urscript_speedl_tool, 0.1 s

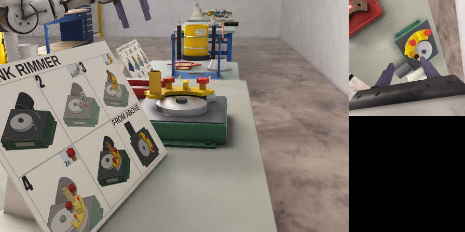R -112 76 1158, 29 95 -12, 86 -32 -40, 69. Base. Camera 369, 0 31 95, 100 1 0

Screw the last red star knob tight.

speedl(in_tool([0.000, 0.000, 0.000, 0.00, 0.00, 0.00]), a=5)
rq_move(95)
set_base([0.000, 0.000, 0.00])
